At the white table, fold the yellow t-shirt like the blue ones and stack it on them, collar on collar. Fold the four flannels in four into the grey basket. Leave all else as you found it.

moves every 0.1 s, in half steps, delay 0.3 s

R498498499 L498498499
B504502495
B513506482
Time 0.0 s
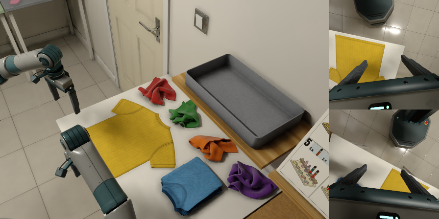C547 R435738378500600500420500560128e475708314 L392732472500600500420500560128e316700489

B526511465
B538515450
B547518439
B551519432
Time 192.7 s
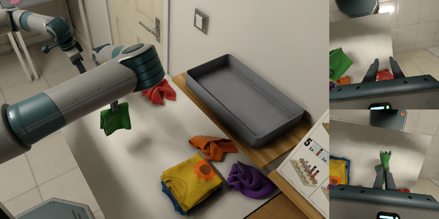C547 R448717455500600500446500584008e485609388 L409714504518598511446500584040e328663542

R499452498e501458502 L499452496e504454499
R499452496e501458502 L499452498e502454499
R499452496e501458502 L499452498e502454499
R499456496e501460502 L499456498e501456498
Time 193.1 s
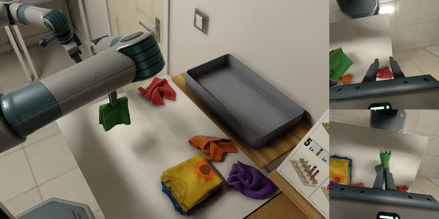C547 R449708455500600500446500584008e485601389 L409705504518598511446500584040e328655542

R499466496e500466506 L499464496e501460496
Re500480506
hold
hold
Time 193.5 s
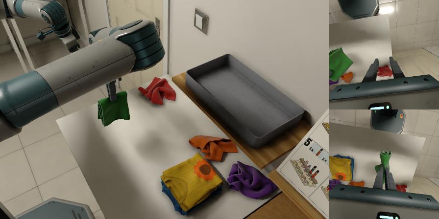C547 R449701455500600500446500584008e485594389 L409698504518598511446500584040e327647542

R499496498
hold
hold
hold
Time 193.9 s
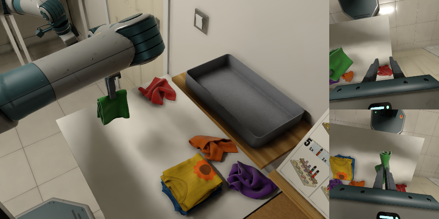C547 R448700455500600500446500584008e485592389 L409697504518598511446500584040e327646542

B501498500
B508491500
B519480500
B530469501
B534464500
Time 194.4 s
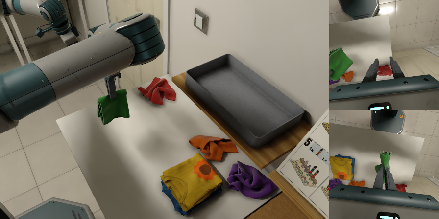C547 R449700455501600500446501584008e486592388 L409697504518598511446500584040e329646541

B531466500
B523476500
B511489500
hold
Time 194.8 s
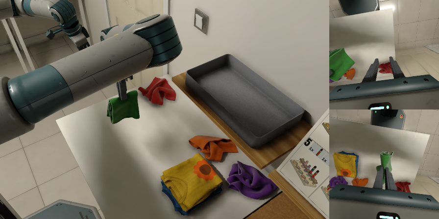C547 R470701450500600500446500584008e504593384 L430697499517598511446500584040e347646537

hold
hold
hold
hold
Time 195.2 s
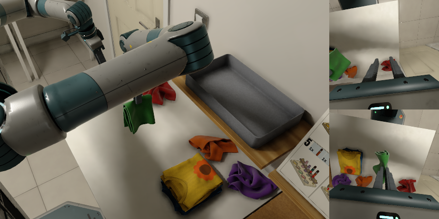C547 R471700449500600500446500584008e507592384 L432697498517598511446500584040e349645536

hold
hold
hold
hold
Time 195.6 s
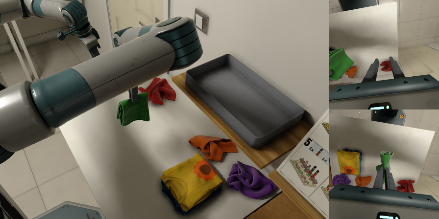C547 R472700449500600500446500584008e508593383 L433697498517598511446500584040e351646536

hold
hold
hold
hold
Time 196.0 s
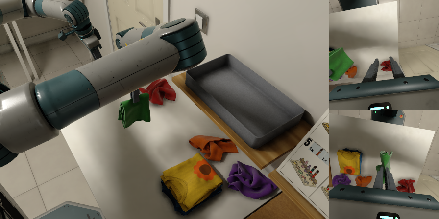C547 R471700449501600500446500584008e507592384 L431697498518598511446500584040e350646536

R504480491
R504462484
R510442477501500498500
R515436471 L497498497
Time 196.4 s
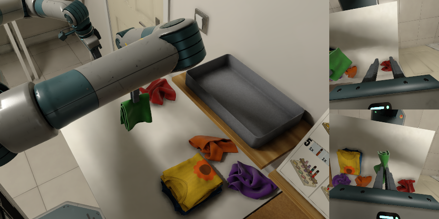C547 R472700449500600500446500584008e508592383 L432697498518598511446500584040e350646536

R522430465
R525424462
R527420462502500499500e508448444
R528416459
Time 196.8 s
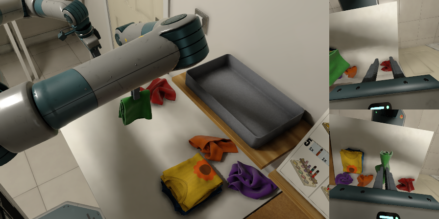C547 R473691446501600501446500584008e509585377 L431697498518598511446500584040e350646536

R532412456501500498500
R533410454
R536412451499500498500
R540414448499500498500
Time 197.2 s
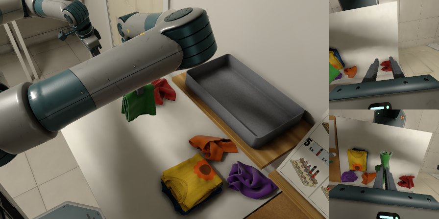C547 R479676439502600502446499584008e510576366 L432697498518598511446500584040e350646536

R544416447501500498500e500458423
R544416447501500498500
R546420446501500496500
R548424446501500496500
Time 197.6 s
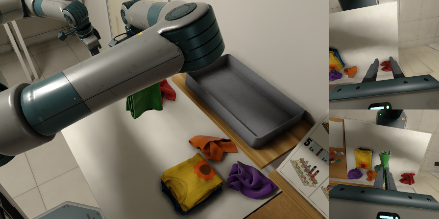C547 R484664432503600502446500584008e511569353 L431697498518598511446500584040e350646536

R557430451503500495500
R567434455
R575438461503500495500e494488439
R582440466
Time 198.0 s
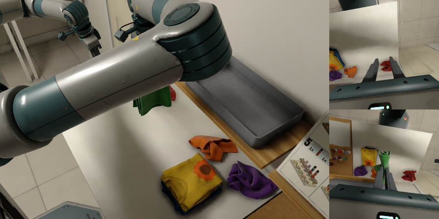C547 R492651424505600503446500584008e511564340 L431697498518598511446500584040e349646536

R583444471502500493500
R584448475
R585454479502500493500
R584460482
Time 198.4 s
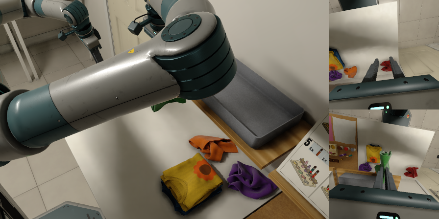C547 R507639417507600505446499584008e510562330 L432697498518598511446500584040e350646536

R580466483503500495500
R574470484503500495500e501502489
R567474486e500500494
R557478487
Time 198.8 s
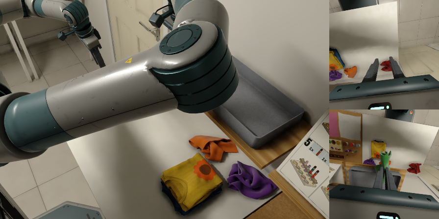C547 R519633415509599506446500584008e510563325 L432697498518598511446500584040e350646536

R537484490
R517492495501500498500
hold
hold
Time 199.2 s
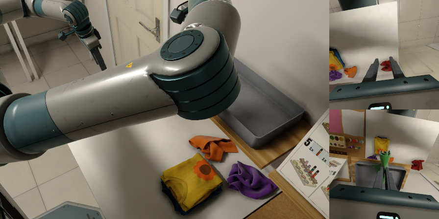C547 R530629413510599507445500584008e510563323 L432697498518598511446500584040e350646536

hold
hold
hold
hold
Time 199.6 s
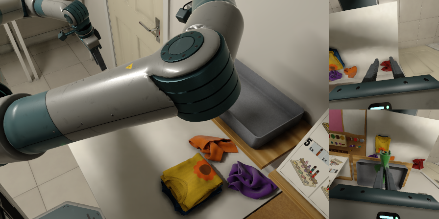C547 R532629413511599508445500584008e510563323 L432697498518598511446500584040e350646536

R496496499
hold
hold
R497498497
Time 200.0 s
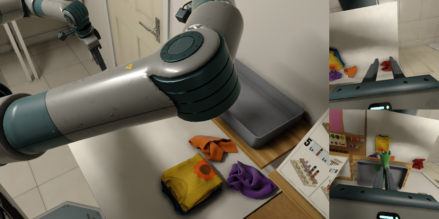C547 R532629413511599508445500584008e510563323 L432697498518598511446500584040e350646536

hold
hold
hold
hold
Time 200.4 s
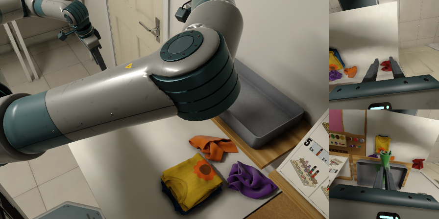C547 R531628413511599508445500584008e510563323 L432697498518598511446500584040e350646536

hold
hold
hold
R503498497502506499500
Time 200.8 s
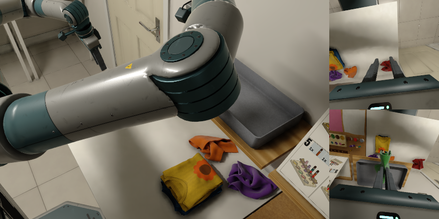C547 R531629413511599508445500584008e510563323 L432697498518598511446500584040e350646536

R512498497506512498500
R517498495508518498500
R522498496510520497500
R522498496512522497500
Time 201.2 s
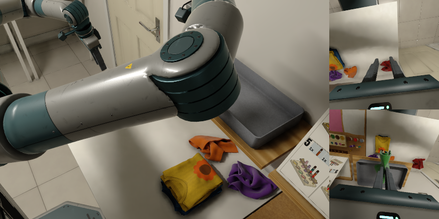C547 R533629413512599509449498586008e510563322 L432697498518598511446500584040e350646536

R524500498512524497500
R526500497514526496500
R528500497514528496500
R532500496514530496500
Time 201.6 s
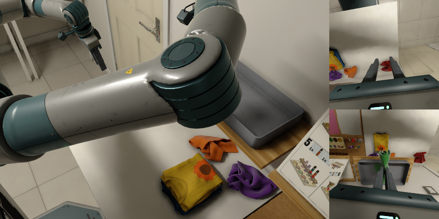C547 R537629412515598513460494591008e510564320 L432697498518598511446500584040e350646536

R532502497515532496500
R536502496515534496500e499504488
R536502496517536495500
R537502498517536495500
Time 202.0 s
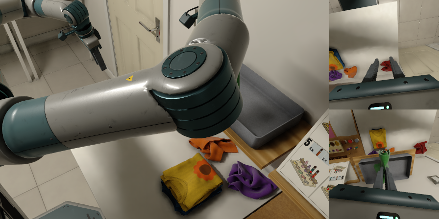C547 R542629412519596518476487596008e510566317 L432697498518598511446500584040e350646536

R537504498517536495500
R539506500517536495500
R541506499519538495500
R542506501519540495500
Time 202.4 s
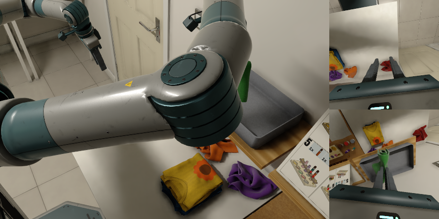C547 R549630412526594523495478597008e510567314 L432697498518598511446500584040e350646536

R541508499520540497500
R542508501520540497500
R542508501519538495500e503504505
R540508504519538495500
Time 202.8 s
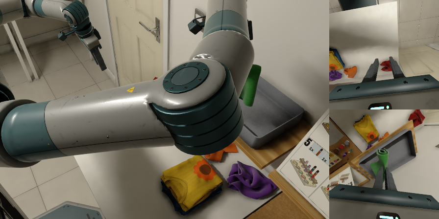C547 R556632412533591526516468593008e510568313 L432697498518598511446500584040e350646536

R540508502519536495500
R538508504523534494500
R539512506527530493500
R539516506531526492500
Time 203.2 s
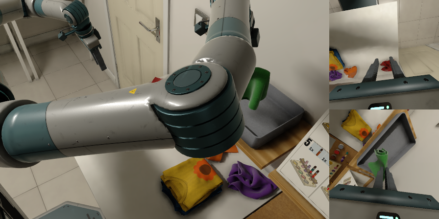C547 R562633413540587527532459585007e511569313 L432697498518598511446500584040e350646536

R539518506531524492500
R537520507531524492500
R533522508529522492500
R533522508527522493500
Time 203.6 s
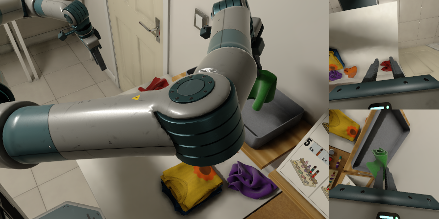C547 R570636414550580534544443570007e512573310 L432697498518598511446500584040e350646536

R531522508527520493500
R529520509525520493500
R527522507523518494500
R526520505521518494500
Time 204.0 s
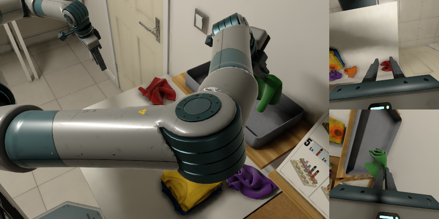C547 R576640416557572539549432554007e513579308 L432697498518598511446500584040e350646536

R524520504521516494500e508526506
R520516505519514495500e508526506
R516514504517512493500
R511508501
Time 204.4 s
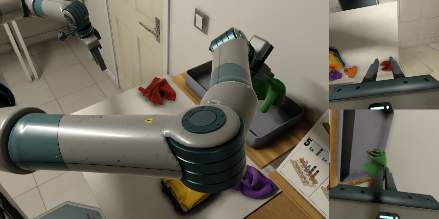C547 R581644417563565542552424540007e515584308 L432697498518598511446500584040e350646536

R504504501
hold
L498498499
hold
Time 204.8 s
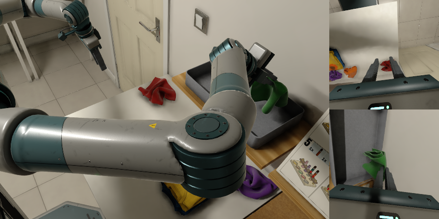C547 R583646418566562542551421534007e516588308 L432697498518598511446500584040e350646536

hold
hold
hold
hold
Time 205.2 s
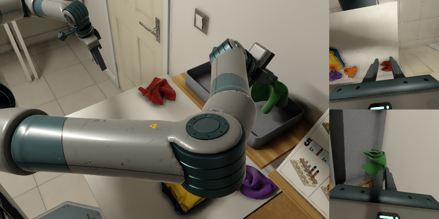C547 R583646418566561542551421534007e516588308 L432697498518598511446500584040e350646536

hold
hold
hold
hold
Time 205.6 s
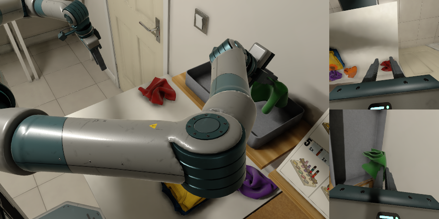C547 R583646418566562542551421534007e516588308 L432697498518598511446500584040e350646536

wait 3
R507498504
R517500510
R527504516502500501500
R530506519
R530508519
R528508519
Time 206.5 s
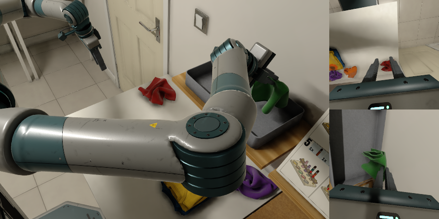C547 R585646419566562542551421534007e516588310 L432697498518598511446500584040e350646536

R526510518
R523512517
R520516513
R520518511
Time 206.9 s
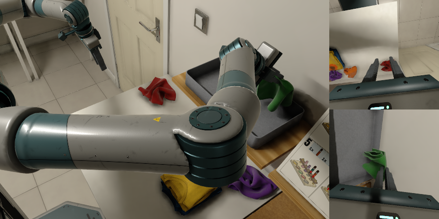C547 R590648422566562543552421533007e517589315 L432697498518598511446500584040e350646536

R515522508e505508526
R510526506e506514523
R502530501e504514515
R495534495e504520507
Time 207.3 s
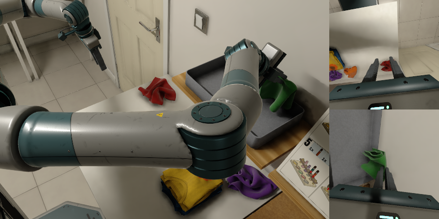C547 R594651425566562543552421533007e518591318 L432697498518598511446500584040e350646536

R485530490501500502500e502514501
R475524484499500504500e501508496
R467516478496500507500e499502488
R458512474494500510500
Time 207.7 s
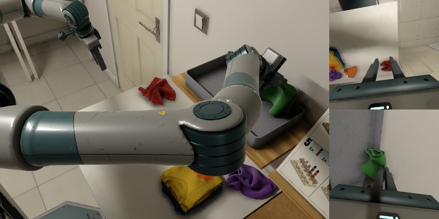C547 R595657425566562543552421533007e519593319 L432697498518598511446500584040e350646536

R455510471493500512500
R455514471492500515500
R457518470490502515500
R458522474488500518500
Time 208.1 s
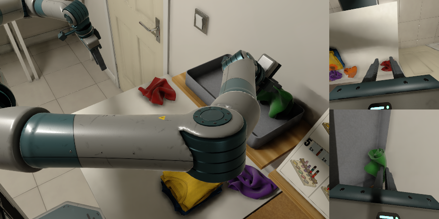C547 R590660422563565542555424535007e518593316 L432697498518598511446500584040e350646536

R460526475488500518500
R463528477488500518500
R465528476488500518500
R467528478490500517500e501492512
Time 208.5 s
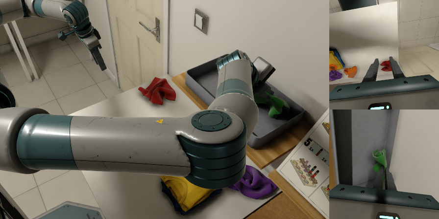C547 R583663418557573538561431539007e518591314 L432697498518598511446500584040e350646536

R470530481490500517500
R471532483490500517500
R473532484490500515500
R475530484490500515500
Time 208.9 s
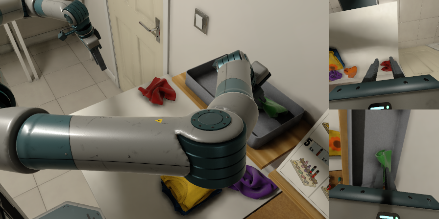C547 R577668414550580533567440543007e517590314 L432697498518598511446500584040e350646536

R477528485490500515500
R480526487491500513500
R482526488491500513500
R485524490492500510500
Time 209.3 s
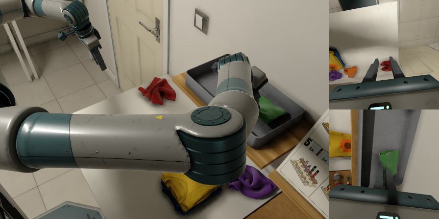C547 R573674412543586528572449546007e518591315 L432697498518598511446500584040e350646536

R485522492492500510500
R488520493494500508500
R490512494496500507500
hold
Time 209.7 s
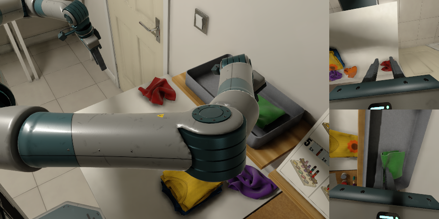C547 R571678410537590524576456548007e518592317 L432697498518598511446500584040e350646536

hold
R497498497500500500500
R498498499
hold
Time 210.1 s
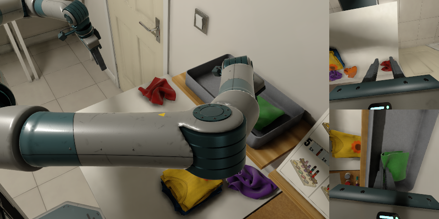C547 R570681409533592522577460549007e518592318 L432697498518598511446500584040e350646536

hold
R498498499498500501513
hold
R498496499498498501500
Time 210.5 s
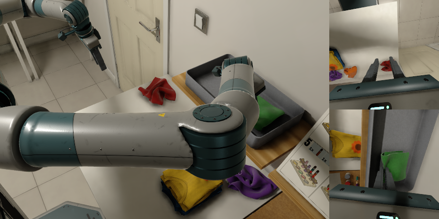C547 R570681409534591522577460549007e518592318 L432697498518598511446500584040e350646536

R497496497499498502500
R493490496495500505500
R487484491492500510500
R483476490492500510500
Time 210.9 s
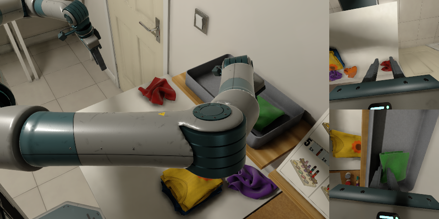C547 R570681409533592522577460550020e519592318 L432697498518598511446500584040e350646536

R480470487492500510505
R477462485496500507500
R479454485
R480452487e494474491
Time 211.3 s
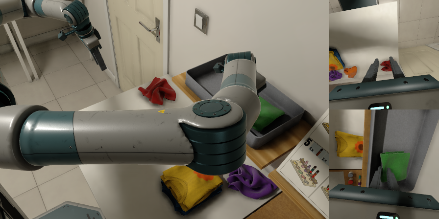C547 R568677408528594518579467552025e518590319 L432697498518598511446500584040e350646536

R483454490500500500506
R480452493501500498500
R477448492501500498506
R475444492
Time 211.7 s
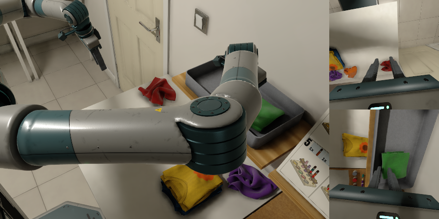C547 R565671406526595517580469552031e517586317 L432697498518598511446500584040e350646536

R475444490501500498503
R477448492501500498500
R481456493501500498500
R486470495
